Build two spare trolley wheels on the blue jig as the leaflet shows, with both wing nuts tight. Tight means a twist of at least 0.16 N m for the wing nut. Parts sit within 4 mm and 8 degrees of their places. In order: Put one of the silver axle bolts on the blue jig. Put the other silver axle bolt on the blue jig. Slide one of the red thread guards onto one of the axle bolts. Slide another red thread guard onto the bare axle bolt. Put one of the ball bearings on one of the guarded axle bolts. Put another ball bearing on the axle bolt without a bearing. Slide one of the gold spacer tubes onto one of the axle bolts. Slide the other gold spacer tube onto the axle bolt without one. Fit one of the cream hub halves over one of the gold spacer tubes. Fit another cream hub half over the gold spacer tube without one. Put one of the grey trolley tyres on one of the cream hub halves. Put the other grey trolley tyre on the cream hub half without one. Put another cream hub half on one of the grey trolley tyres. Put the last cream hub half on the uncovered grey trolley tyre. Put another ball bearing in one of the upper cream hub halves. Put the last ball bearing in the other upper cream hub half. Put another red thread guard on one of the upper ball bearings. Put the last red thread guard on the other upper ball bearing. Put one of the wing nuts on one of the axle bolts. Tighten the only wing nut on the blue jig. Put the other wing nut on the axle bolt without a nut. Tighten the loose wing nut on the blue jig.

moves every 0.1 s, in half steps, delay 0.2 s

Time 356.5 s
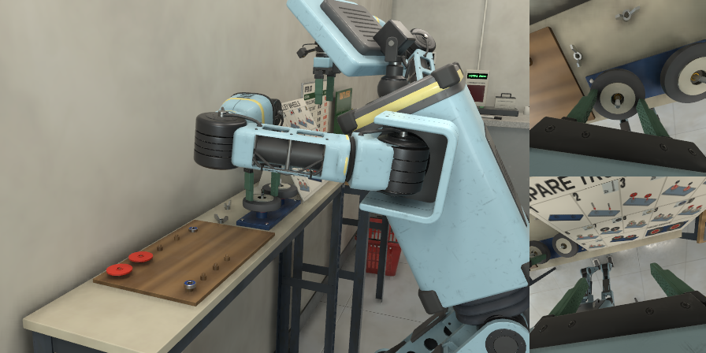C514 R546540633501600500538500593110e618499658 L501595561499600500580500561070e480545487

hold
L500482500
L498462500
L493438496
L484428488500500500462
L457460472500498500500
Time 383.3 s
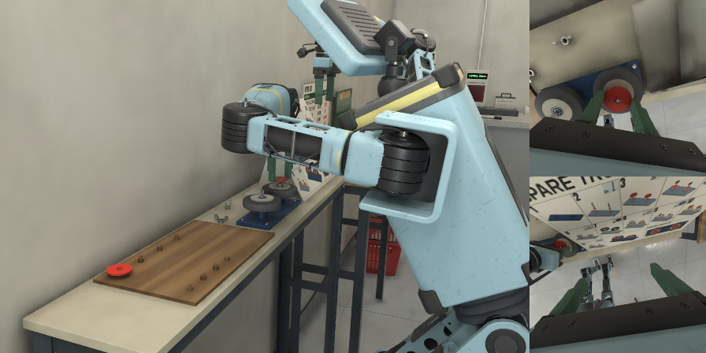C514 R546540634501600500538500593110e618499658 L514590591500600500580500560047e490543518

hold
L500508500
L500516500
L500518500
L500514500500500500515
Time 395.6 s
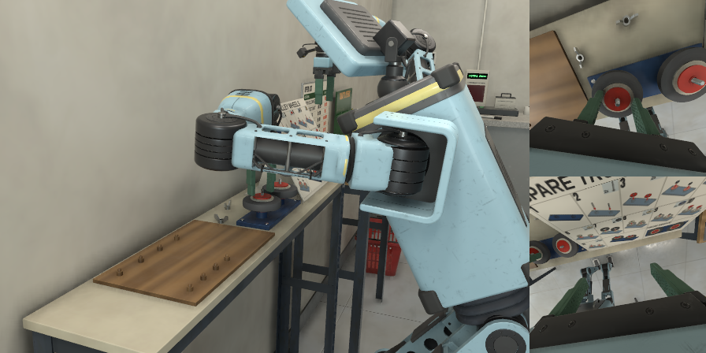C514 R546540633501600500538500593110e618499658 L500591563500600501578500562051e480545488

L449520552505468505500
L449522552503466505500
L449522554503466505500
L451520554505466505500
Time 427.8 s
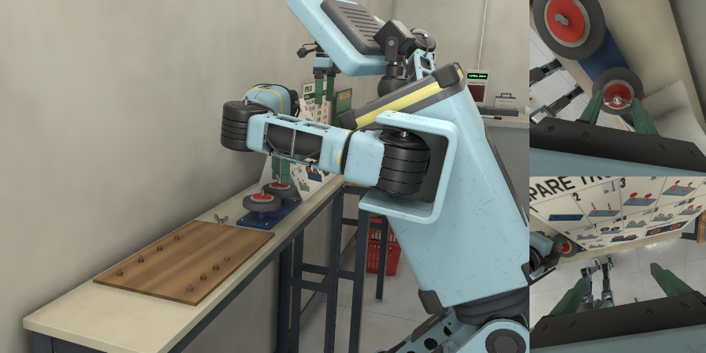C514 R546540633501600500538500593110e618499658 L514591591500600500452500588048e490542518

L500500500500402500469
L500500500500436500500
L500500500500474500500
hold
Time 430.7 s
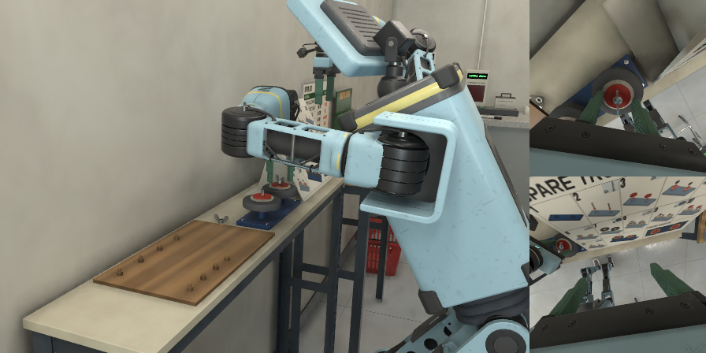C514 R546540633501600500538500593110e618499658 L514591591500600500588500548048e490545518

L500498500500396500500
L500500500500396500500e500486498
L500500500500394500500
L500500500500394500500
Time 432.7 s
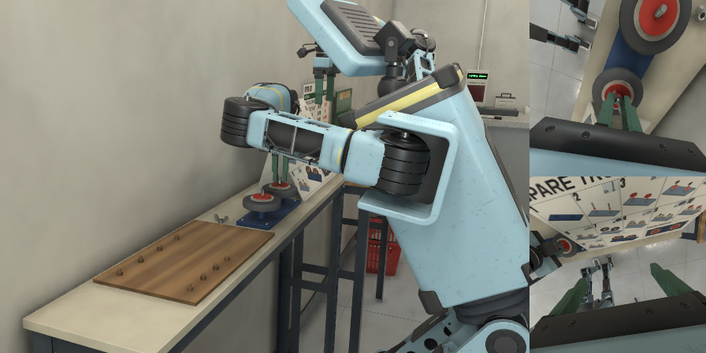C514 R546540633501600500538500593110e618499658 L514591591500600500403500525015e490540517

L500500500500606500500
L500500500500606500497
L500500502502606500494
L502500500502606500500
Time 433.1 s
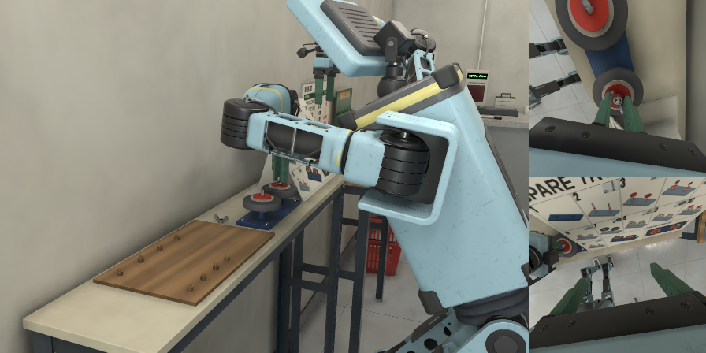C514 R546540633501600500538500593110e618499658 L514591591500600500454500589017e490541518

L500500500500606500500
L500500500500606500500
L500500500500606500500
L500500500500606500500
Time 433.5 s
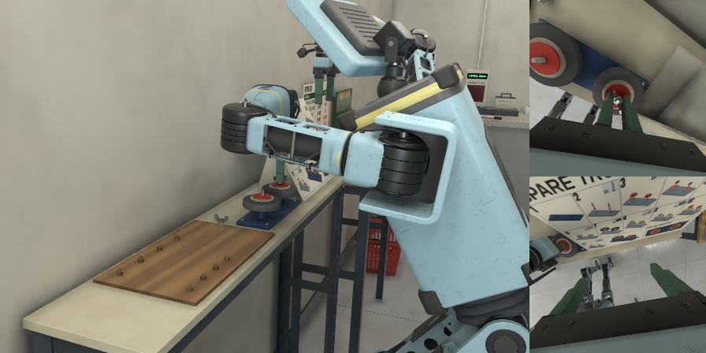C514 R546540633501600500538500593110e618499658 L514591591500600500521500598015e490543518

L500500500500606500505
L500500500500606500500
L500500500500606500500
L500500500502606500494
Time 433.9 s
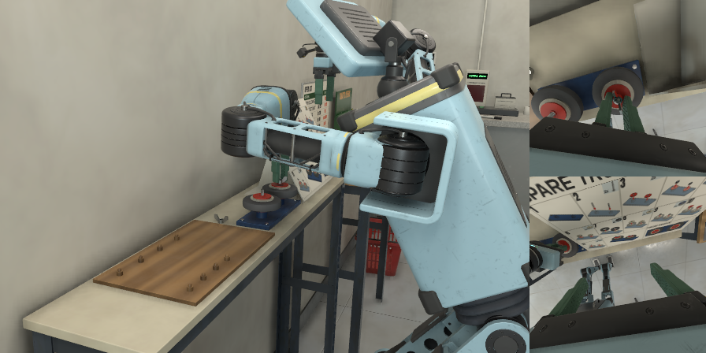C514 R546540634501600500538500593110e618499658 L514591591501600500584500554020e490545518

L500500500502590500528
L500500500500520500500
L500500500498440500500e500488498
L500500500498402500500
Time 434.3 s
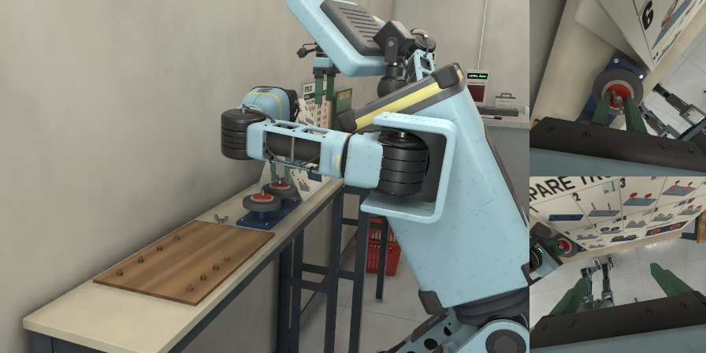C514 R546540633501600500538500593110e618499658 L514591591501600500600499495039e490546518

L500500500500396500500
L500500500500394500500
L500500500500394500500
L500500500500394500500
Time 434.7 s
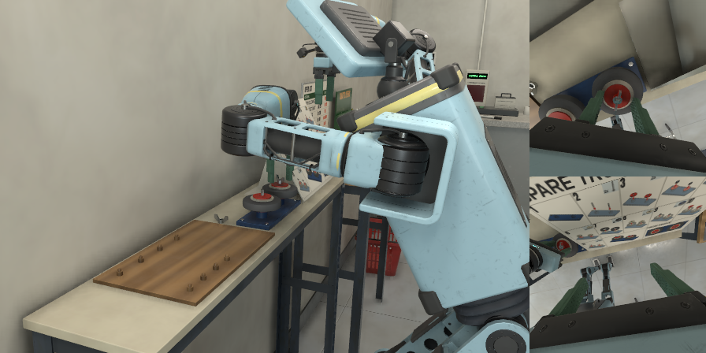C514 R546540634501600500538500593110e618499658 L514591591500600500583500556048e490544518

L500500500500396500500
L500500500500396500500
L500500500500396500500
L500500500500394500500
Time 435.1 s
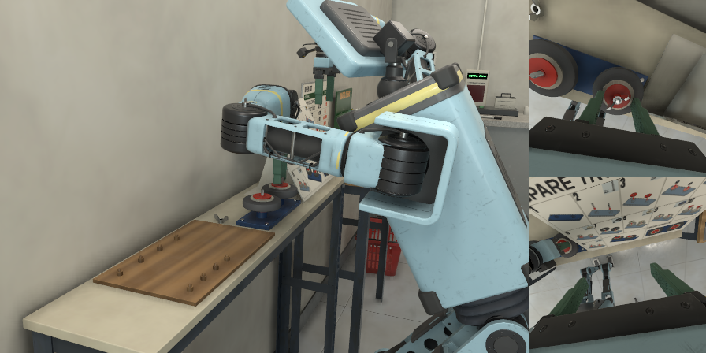C514 R546540633501600500538500593110e618499658 L514591591500600500509500600048e490543518

L500500500500394500500
L500500500500394500500
L500500500500396500500
L500500500500396498500e502486500
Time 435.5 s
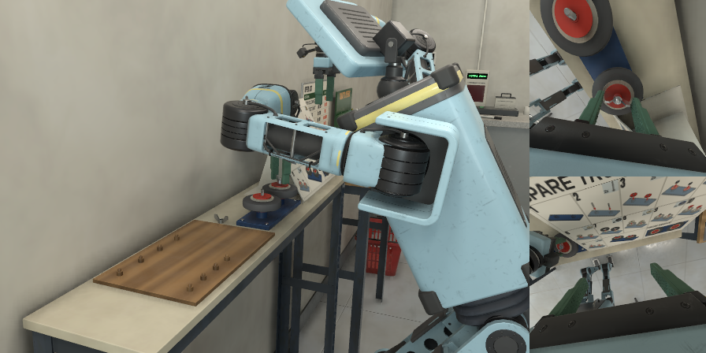C514 R546540633501600500538500593110e618499658 L514591591500600500436500577048e490541518

L502500500500402498468
L500498500500436500500
L500500500500474500500
L500500500500494500500
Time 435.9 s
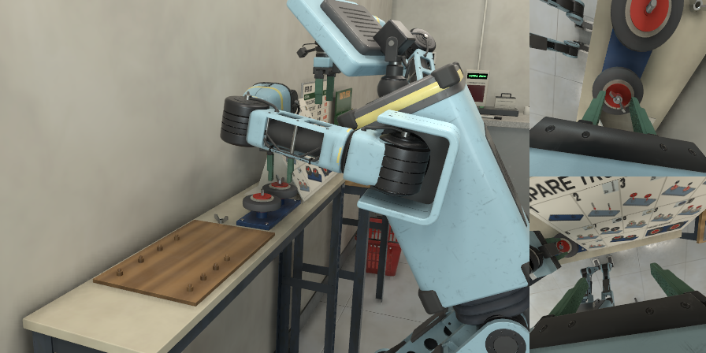C514 R546540633501600500538500593110e618499658 L514591591500600500402500522028e490539517

hold
hold
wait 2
L500500500500540500500
L500500500500582500500
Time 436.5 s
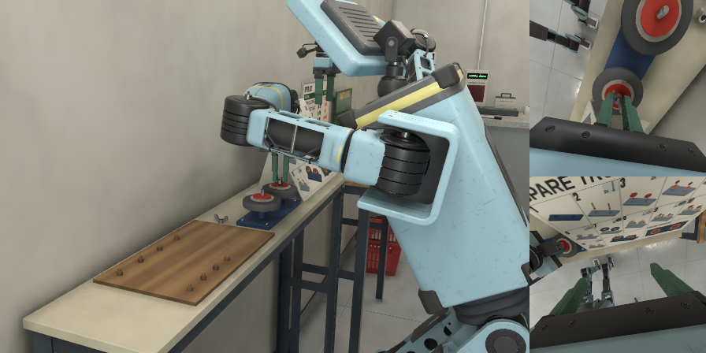C514 R546540633501600500538500593110e618499658 L514591591500600500402500519016e490539517

L500500500500598500500
L500500500500592500500
L500500500500558500500
hold
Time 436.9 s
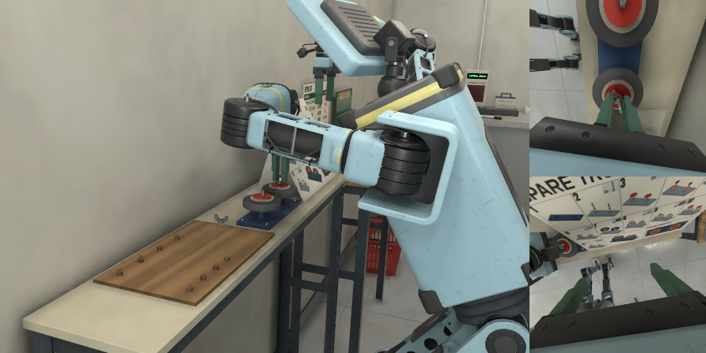C514 R546540634501600500538500593110e618499658 L514591591500600500427500568017e490541518

L500500500500504500500
hold
hold
L500500500500514500500
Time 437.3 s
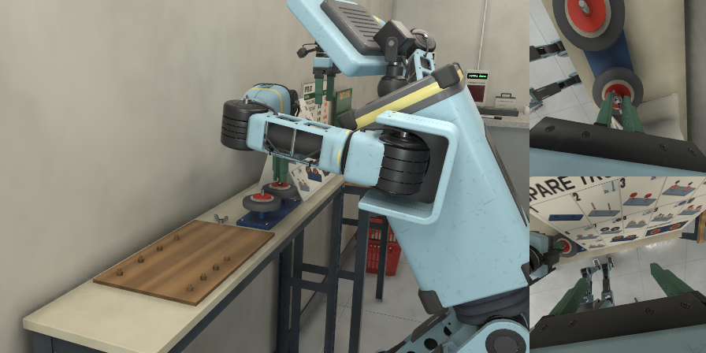C514 R546540633501600500538500593110e618499658 L514591591500600500440500580017e490541518

L500500500500530500500
L500500500500538500500
L500500500500538500500
L500500500500538500500
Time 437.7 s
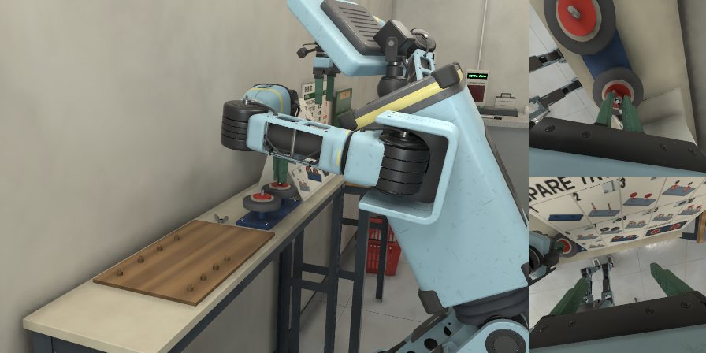C514 R546540633501600500538500593110e618499658 L514591591500600500456500590017e490542518

L500500500502538500500
L500500502502538500500
L500500500500538500500
L500500500500538500500
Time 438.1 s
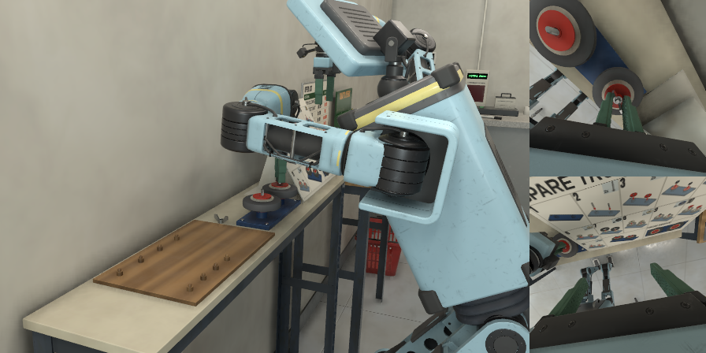C514 R546540633501600500538500593110e618499658 L514591591500600501482499598017e490543518

L500500500500536500500
L500500500500528500500
L500500500500518500500
L500500500500514500500
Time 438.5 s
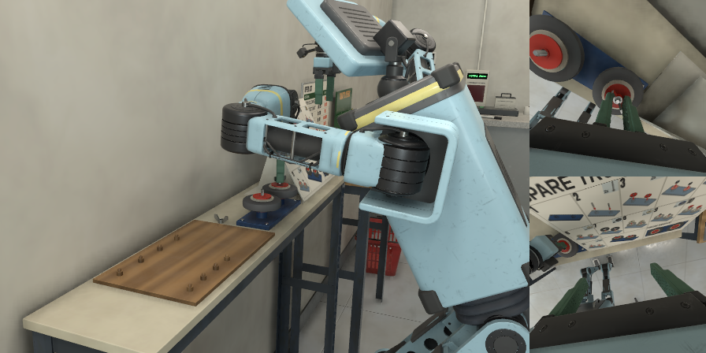C514 R546540633501600500538500593110e618499658 L514591591500600500506500600018e490543518

L500500500500514500500
L500500500500514500500
L500500500500514500500
L500500500500514500500
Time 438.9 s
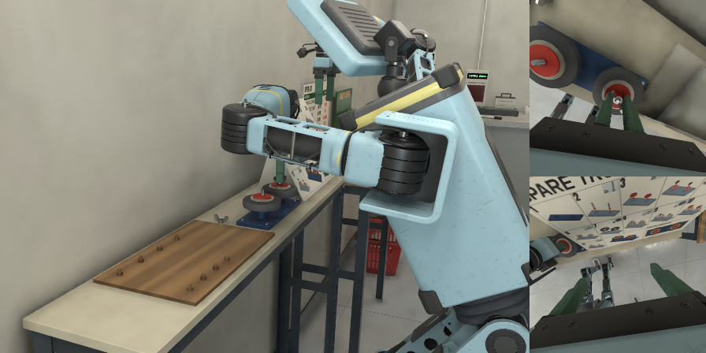C514 R546540633501600500538500593110e618499658 L514591591500600500516500599018e490543518

L500500500500514500500
L500500500500514500500
L500500500500514500500
L500500500500500500500
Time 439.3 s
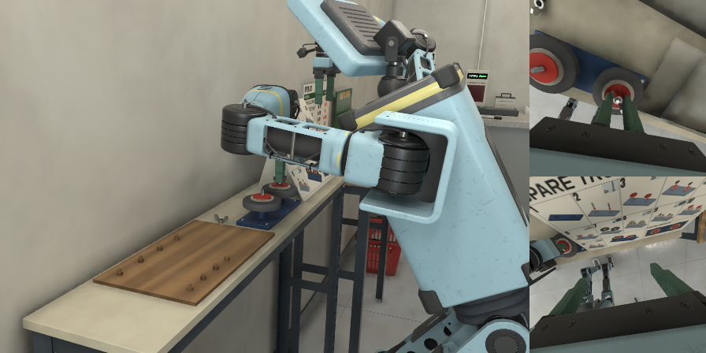C514 R546540633501600500538500593110e618499658 L514591591500600500523500597018e490544518

hold
hold
hold
hold
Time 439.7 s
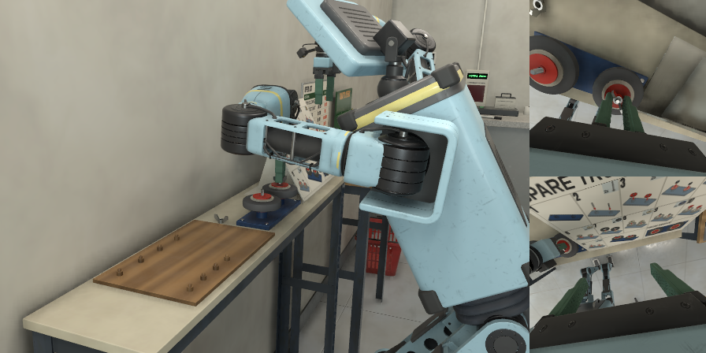C514 R546540633501600500538500593110e618499658 L514591591500600500524500597018e490544518

L500500500500502500530
hold
hold
hold
hold
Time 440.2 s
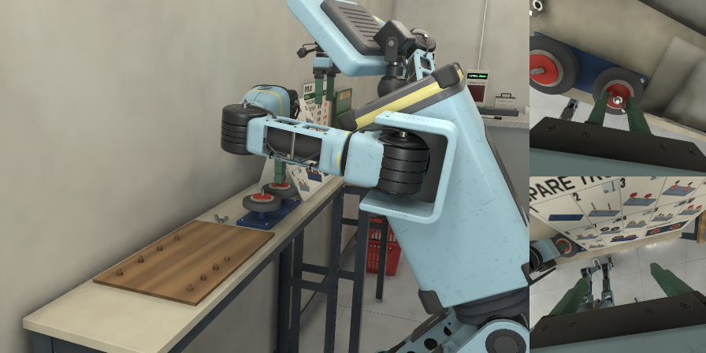C514 R546540633501600500538500593110e618499658 L514591591500600500524500597046e490544518

hold
L500500500500460500500
L500500500500422500500
L500500500500408500500
L500500500500406500500
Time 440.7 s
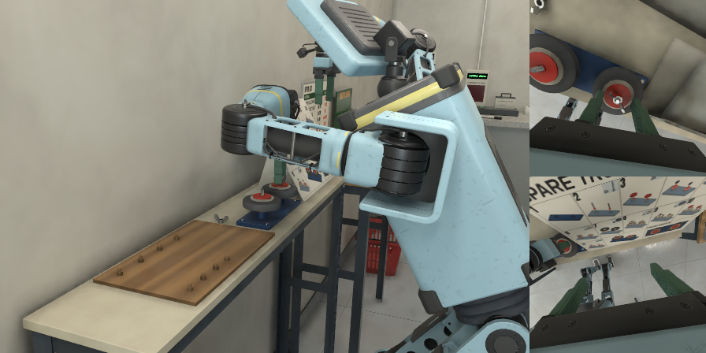C514 R546540633501600500538500593110e618499658 L514591591500600500506500600048e490543518

L500500500500406500500
L498498500500412500500
L495488497500444500500
L488480489500476500505
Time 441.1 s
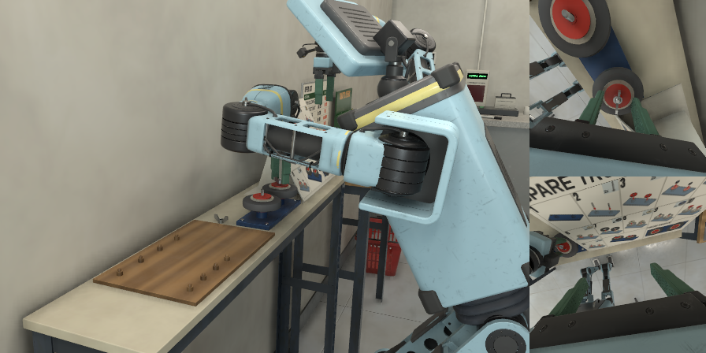C514 R546540633501600500538500593110e618499658 L514591591500600500441500581048e490542518

L471486473500492500500
L451498454500492500500
L436504440500488498497
L431504435500486498500
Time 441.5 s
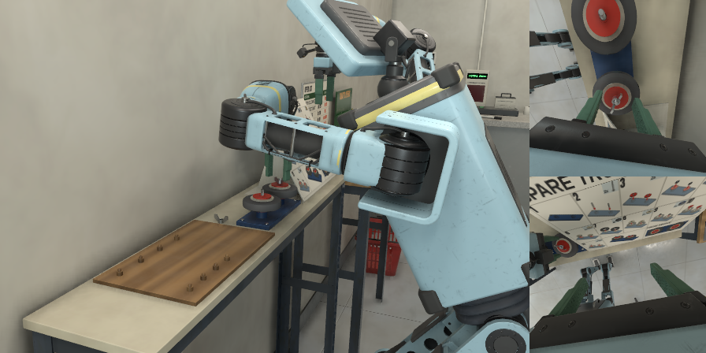C514 R546540634501600500538500593110e618499658 L509588587500600500426500567053e487541511

L427504434500484500500
L427504434500484502500e480498424
L429508435500486500500
L429512435500486500500
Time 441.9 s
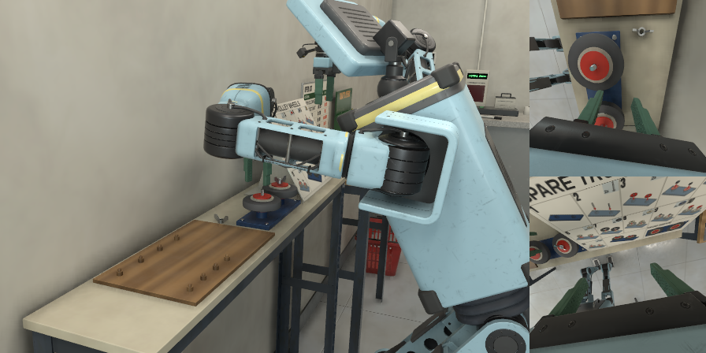C514 R546540633501600500538500593110e618499658 L494589574500600501419500559050e481542495

L436528440498488500500
L446540451498488500500
L464540467500492500500
L480530481500496502500
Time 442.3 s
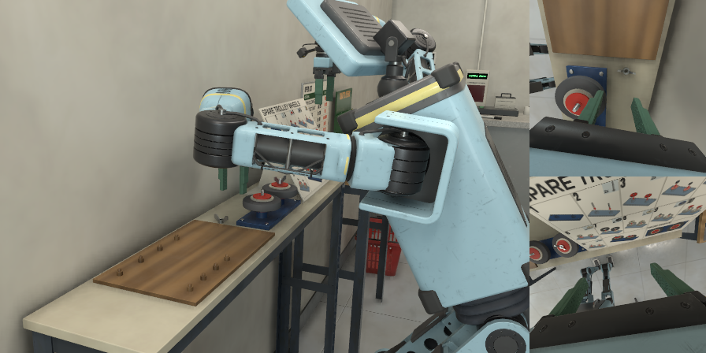C514 R546540633501600500538500593110e618499658 L480594560500600500414500551050e479546482

L492516492
hold
hold
L500500500
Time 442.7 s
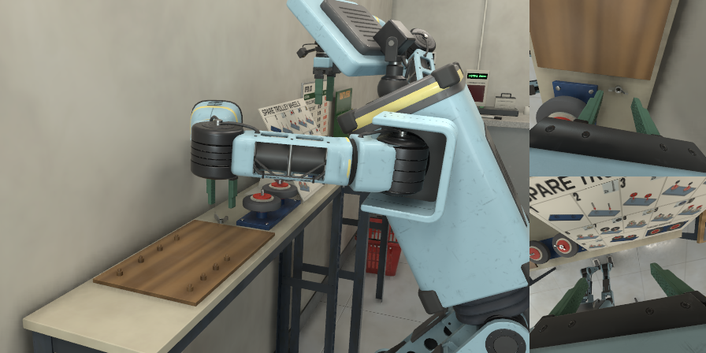C514 R546540633501600500538500593110e618499658 L476599557500600500412500548050e479548479

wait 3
L500508500
L500518500
L500528500
L500532500500498500500
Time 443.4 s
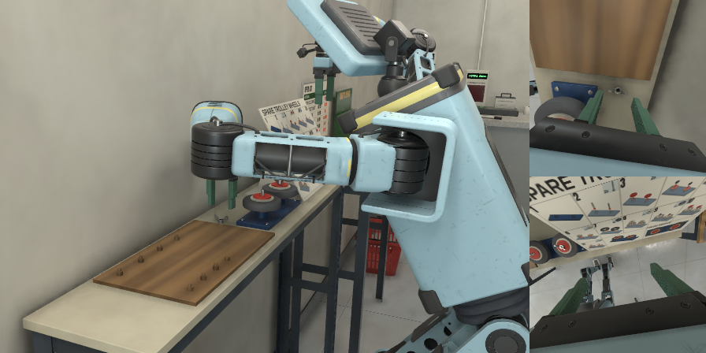C514 R546540633501600500538500593110e618499658 L476601557500600500412500548050e479549479

L500530500
L498522502
L500512500
hold
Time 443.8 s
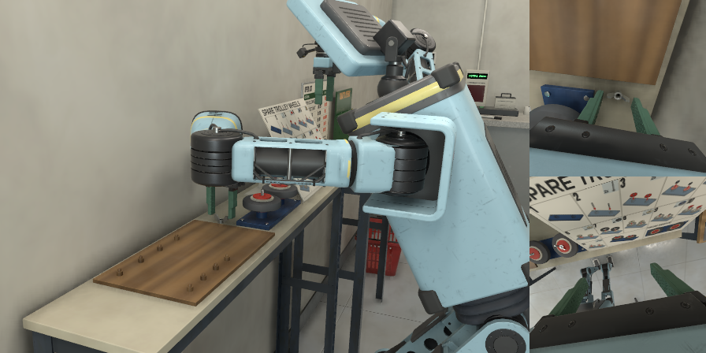C514 R546540633501600500538500593110e618499658 L475607557500600500412500547050e479552479

hold
L500500500500500500460
L500500500500500500460
L500500500500500500460
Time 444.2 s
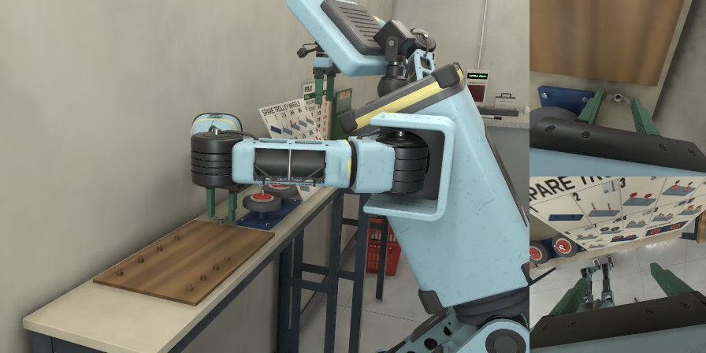C514 R546540633501600500538500593110e618499658 L476607557500600500412500547049e479552479

L500500500500500500490
L500500500500500500490
L500500500500500500490
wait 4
L500484500
L506466501
L521442505500502500500
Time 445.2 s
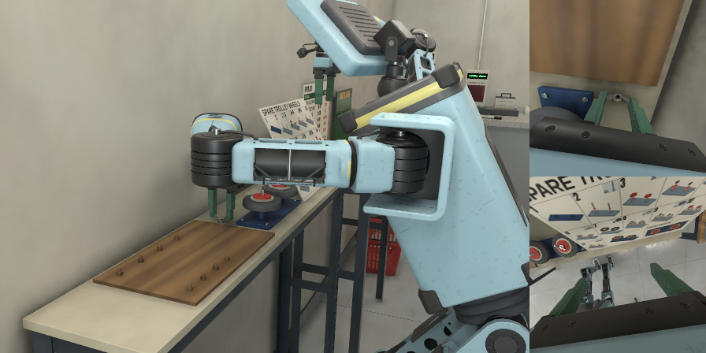C514 R546540633501600500538500593110e618499658 L476607557500600500412500547039e479552479

L539426509500504500500e503456507
L557424511500506500500
L569434514500506498500
L577446513498506498500
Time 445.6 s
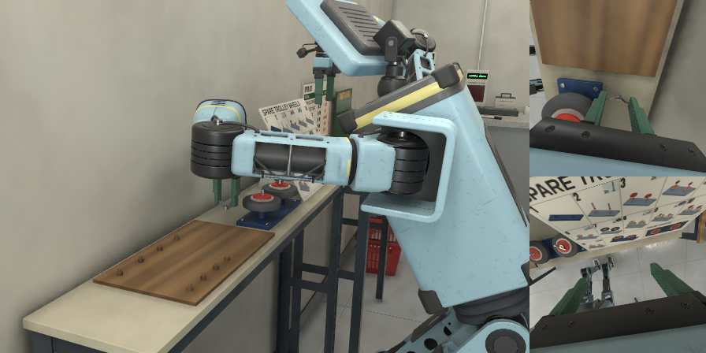C514 R546540633501600500538500593110e618499658 L481594558499600501413499549039e479544481

L577454513498508500500
L563466512
L541478507500504500500
L520490502
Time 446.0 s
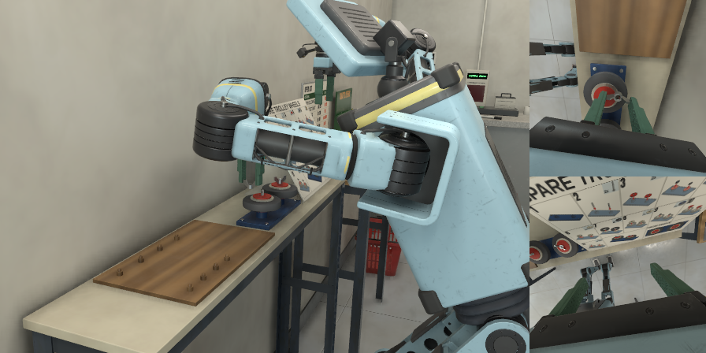C514 R546540634501600500538500593110e618499658 L497583561499600500416499553039e481538487

hold
hold
hold
hold
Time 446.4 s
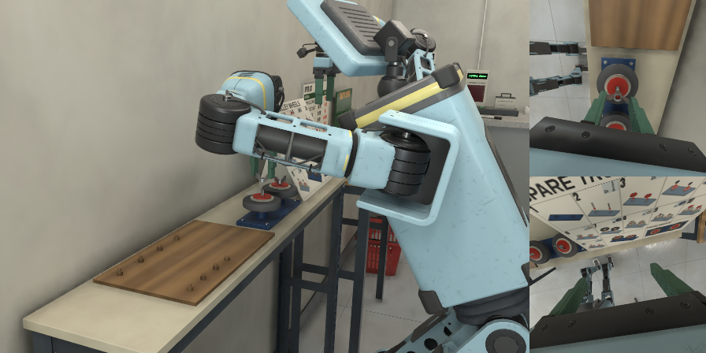C514 R546540633501600500538500593110e618499658 L501581561500600500416500554039e481537488

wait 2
L500508500
L500518500
L500524500
L500524500
L502522500
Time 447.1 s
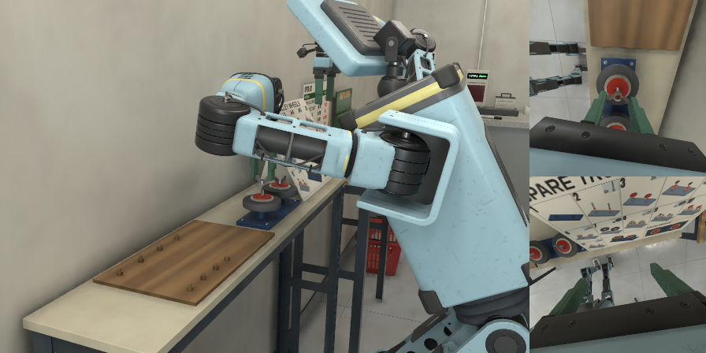C514 R546540633501600500538500593110e618499658 L501583561499600500416500554039e481539487

L500516500
L500508500
hold
hold
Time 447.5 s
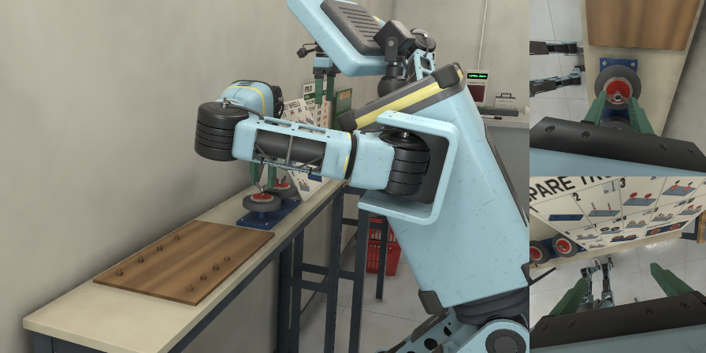C514 R546540633501600500538500593110e618499658 L501587561500600500416500554039e480540487

hold
hold
L500504500
L500508500500506500500
L500508500500544500500
